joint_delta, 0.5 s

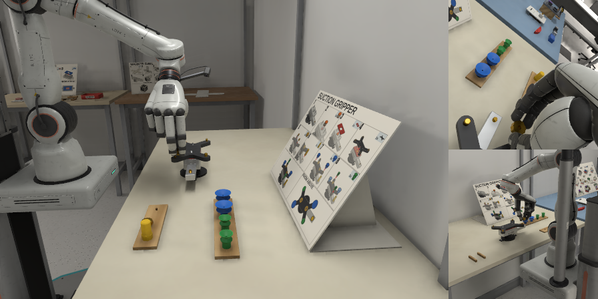R joints -5 -7 126 -64 83 88, 452 -103 974, -1 -2 -100, 1 -100 2, 16, tips 22 47 176, 34 84 178, 9 84 178, -15 61 79, -31 60 72. Torso joints 455. Base. Camera 559 -977 1253, 3 95 -31, 100 -4 -2

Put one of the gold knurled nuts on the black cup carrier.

R402405571557285317485t501514496i499493498m500492497r500501500l501499501 B500500500
